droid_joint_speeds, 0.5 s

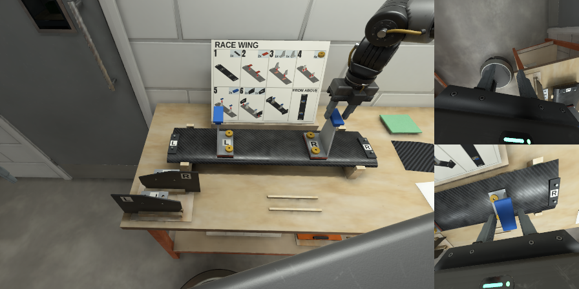R joints 120 58 -134 93 -72 15 -42, 491 -511 221, -1 0 -100, -28 -96 0, 46. L joints 127 55 -128 120 -74 14 14, 440 395 271, 0 0 -100, 70 -71 0, 46. Torso joints 815. Base. Head -15 52. Camera 123 -19 683, 60 -16 -79, -25 -97 0

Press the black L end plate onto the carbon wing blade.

[0.10, -0.01, 0.02, -0.01, -0.11, 0.06, -0.02, 0.58, -0.29, -0.43, 0.15, 0.19, 0.21, -0.15, 0.98, 0.60, 0.003, 0.000, 0.000, 0.000, 0.00, 0.00]
